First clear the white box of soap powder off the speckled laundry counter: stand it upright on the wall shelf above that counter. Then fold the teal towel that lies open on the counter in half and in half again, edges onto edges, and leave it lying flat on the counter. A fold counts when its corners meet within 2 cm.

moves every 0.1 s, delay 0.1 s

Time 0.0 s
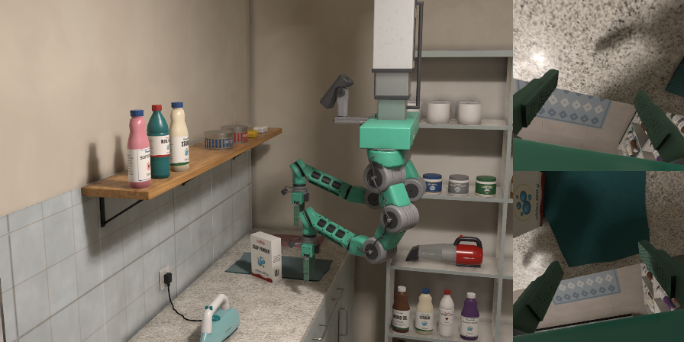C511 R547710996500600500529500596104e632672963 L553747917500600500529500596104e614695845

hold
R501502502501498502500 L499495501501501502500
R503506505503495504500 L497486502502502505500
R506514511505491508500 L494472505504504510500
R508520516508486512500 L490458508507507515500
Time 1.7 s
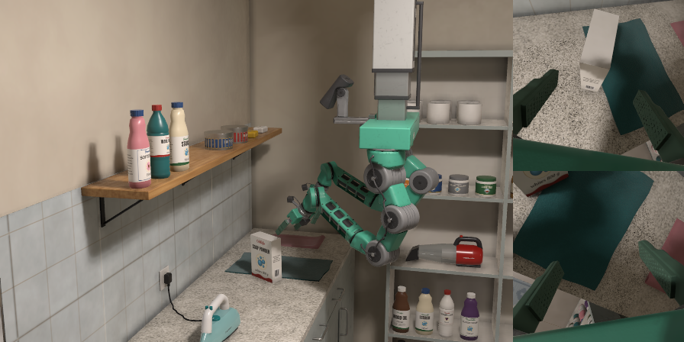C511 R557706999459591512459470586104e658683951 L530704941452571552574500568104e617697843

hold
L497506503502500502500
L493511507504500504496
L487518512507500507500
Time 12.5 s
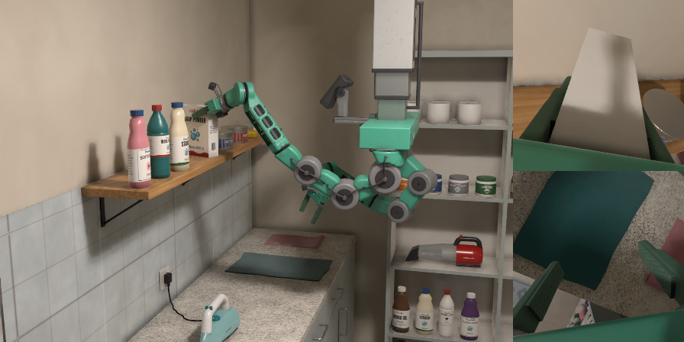C511 R557706999460591512459470586104e657685952 L440574900426540554560501580059e547621855

L500498499
hold
hold
L499500500500500500536
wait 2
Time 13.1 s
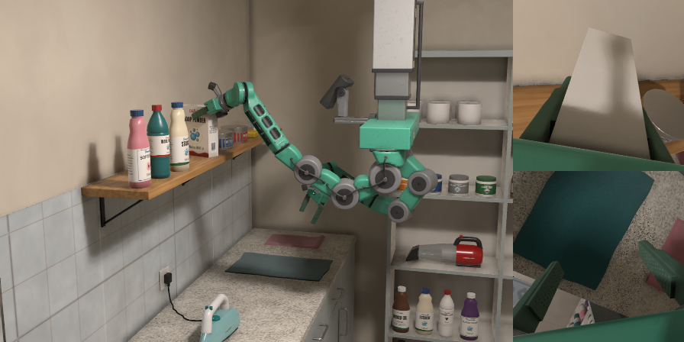C511 R557706999460591512459470586104e657685952 L440574900426540554560500580059e547620855

hold
hold
hold
hold
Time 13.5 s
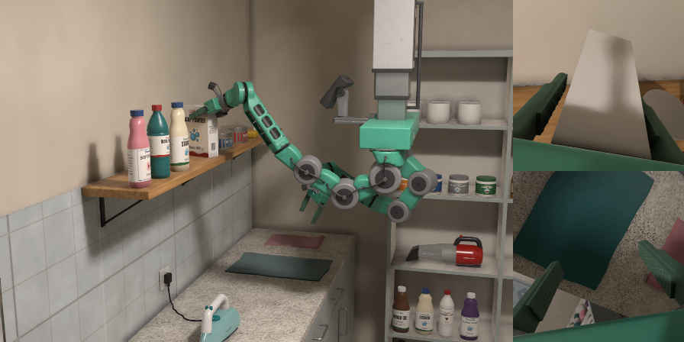C511 R557706999460591512459470586104e657685952 L439573900426540555560500580085e547620855

hold
L501500499
L508498495
L516496488
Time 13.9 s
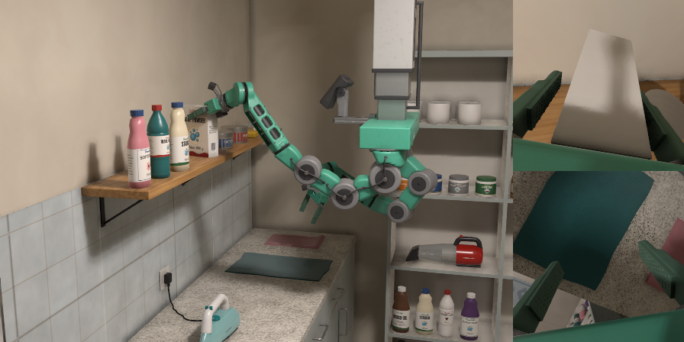C511 R557706999460591512459470586104e657685952 L440573900426540555560500580095e547620855

L526493480500500499500
L534492475
L539492472
L541496470
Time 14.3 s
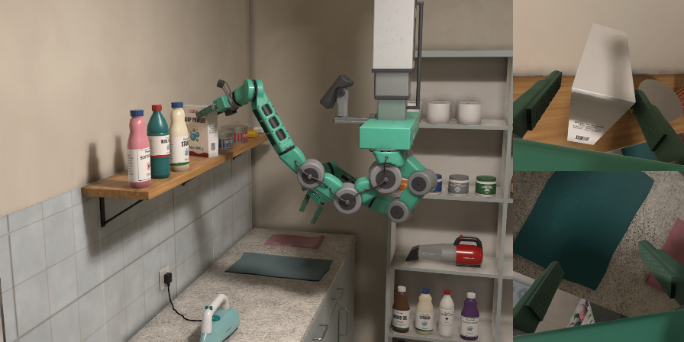C511 R557706999460591512459470586104e657685952 L451571892426540554559500580095e549623852

L545499467
L550504463
R500500499 L553513461499501499500
R501501498 L550523463499501499497
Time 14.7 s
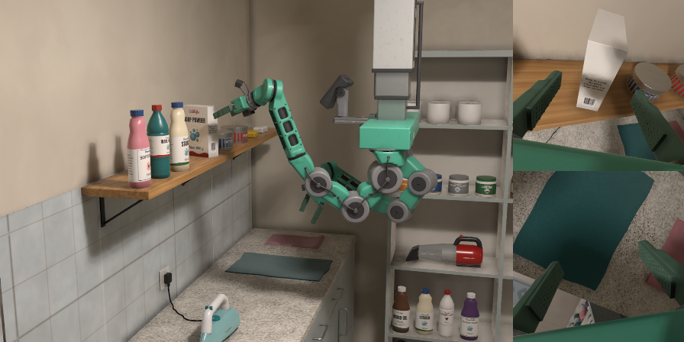C511 R557706999460591512459470586104e657685952 L469571878426540554559500581095e555630844

R501501496500500499500 L539541471
R502502494499500498497 L528559480500500499495
R502503492499500498500 L517574488
R503504491499500498495 L511579493
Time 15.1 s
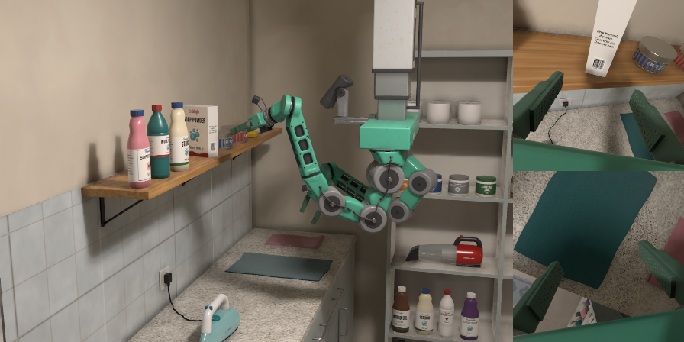C511 R558707999461591512459471586104e657685951 L483588868426540554559500581090e566646838

R503504490499501498500 L505582496
R502503490498501498500 L502583499499501499495
R502503490498500498500 L500583500
R502503490499500498496 L500583501499501499497
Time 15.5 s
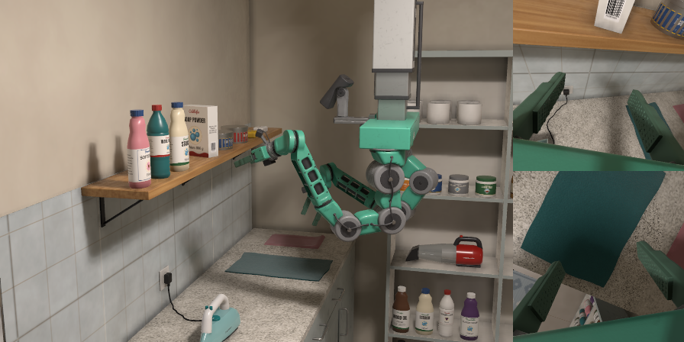C511 R558708999464593510459474587099e659685951 L485619866426540554560500580085e581670838

R503504489499500497500 L500583502499502499500
R503505487498500497497 L501581504497504499497
R504506483497500496500 L500581507493508499500
R505507480497501496496 L500582512488513500496
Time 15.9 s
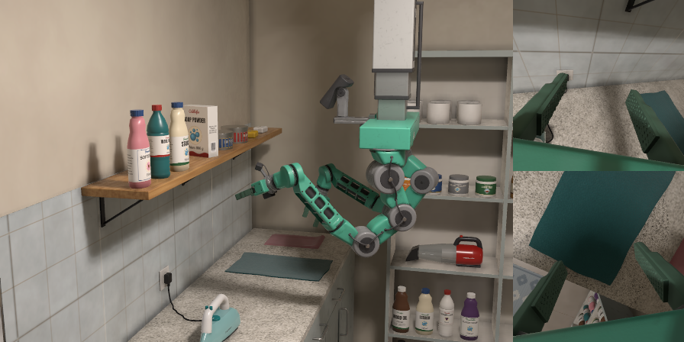C511 R560710995467594508458477588092e660684951 L485651867429543556562502578079e598686840

R506508476497501495500e503499500 L499577518482520499500e502515502
R506509473497501494495e503505502 L499570522477525499497e494507501
R507510472496500493500e501507503 L499554523474529499500
R507509472496501494495 L500543523472530499497
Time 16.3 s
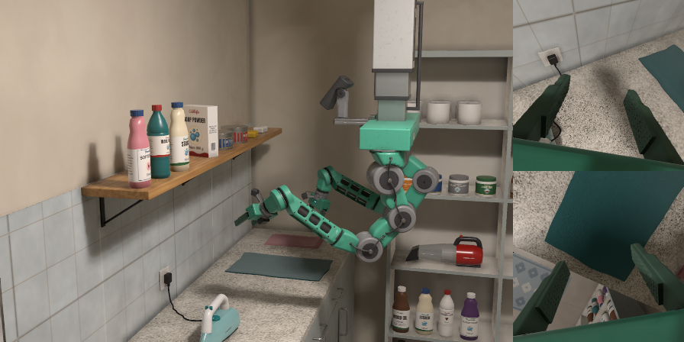C511 R562713986474596505458484589083e661685951 L485681875445558560581519555072e602692841

R507509473496501494500 L499535522472530499500
R506509473497501494496 L499535521472530498497
R506509473496500493500 L499534520472530498500
R506509473496500493496 L498532519472529499500
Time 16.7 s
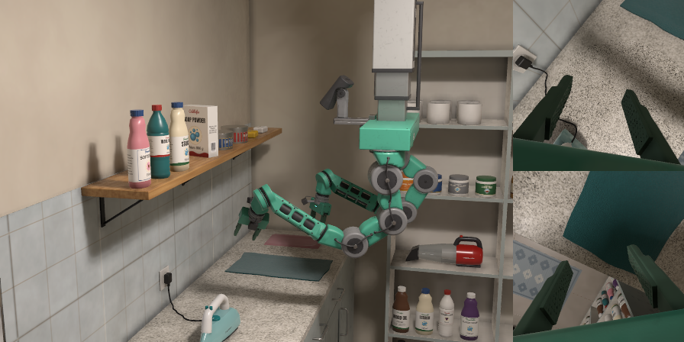C511 R565717975482598501458492590075e662686952 L485695883470580552595530509066e590688844

R507509473496501494500 L498531518473529499497
R508509472496501494495 L498531518472529499495
R508510472496501493500 L497530517472529499500
R507509471496501493495 L496529517472529499497
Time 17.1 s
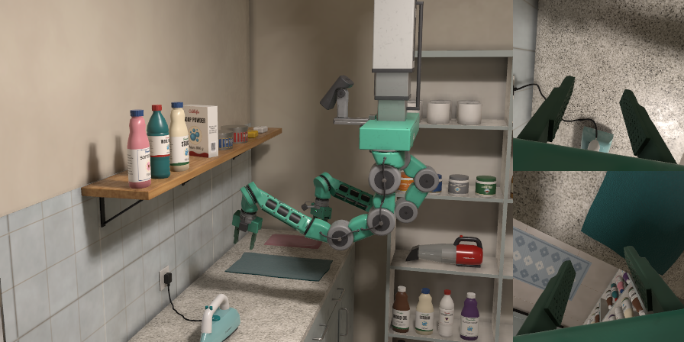C511 R567720964491599496458500591065e663685954 L484708890487595527589523460061e578683851

R507509471496501493500 L495529516473529499500
R507509470496501494496 L494529516473530499500
R507509472496500494500 L493527515474528500500
R507508474496500494500 L493524514476526500497
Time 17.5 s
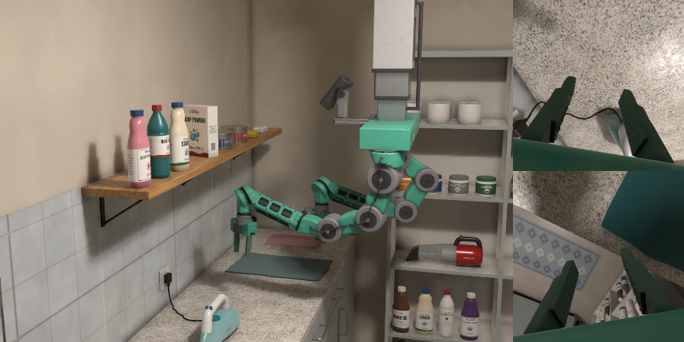C511 R570724953499600491460508591057e662686955 L482719896493600494565500424058e571679862

R506507479497500495500 L494519512481521500500
R504504486498501497500 L496513508486515500500
R502503492 L497507504493508501500
R501501497499500499497
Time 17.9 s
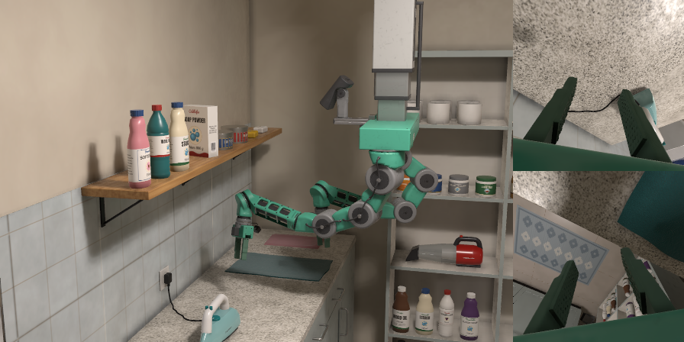C511 R572726946505599488461513591057e661686956 L480726901489596473543480412055e568677870

R500500499499500500497
hold
R500500501500500500497
hold
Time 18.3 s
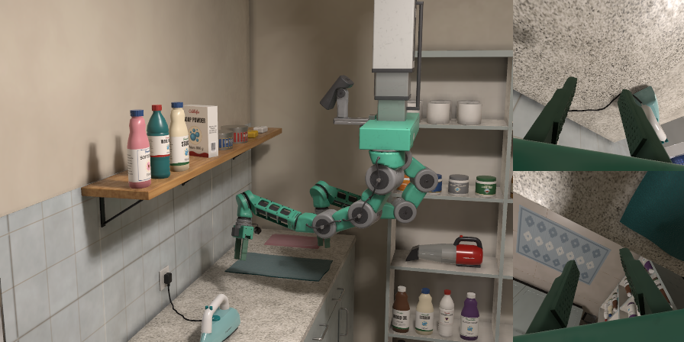C511 R572726945505599487461514591054e660686956 L479726901488595472543480412055e568677871

hold
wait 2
B503499494
B509498483
B515496470
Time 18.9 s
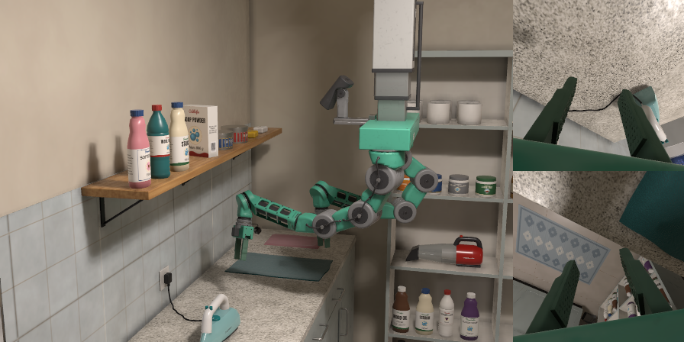C511 R572727946505599487461514591054e660686956 L479726901488595472542480412055e568677871

B521494459
B526492449
B531491440
B534490432
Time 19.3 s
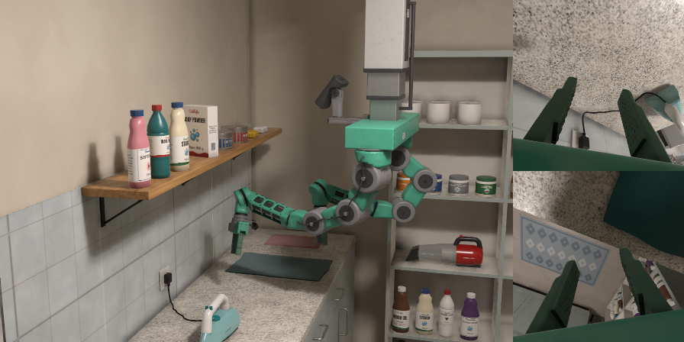C511 R570727957504599487472514595054e659686957 L473726924485595474532480407055e558677884

B536488427
R500500500 B538487423
B539487421
B540488421
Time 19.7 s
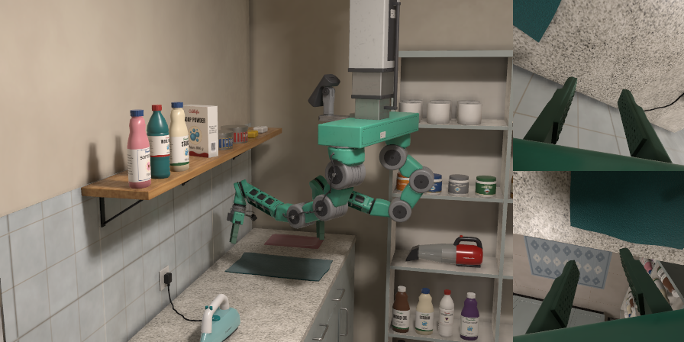C511 R571726979501599486492514599054e658686960 L469726967480595478512480403055e543677910

B538488424
B536489429
L501500499500500500500 B533490433
B529491441
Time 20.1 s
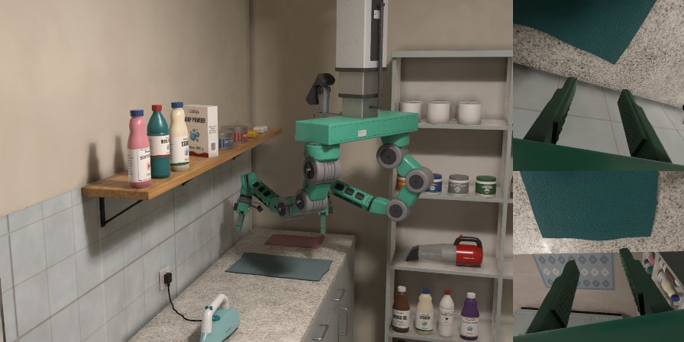C511 R577726999498599486515514598054e658686963 L475726999475595483490480403055e534677940

L500500499 B525492451
B520494462
B513497473
B507499485
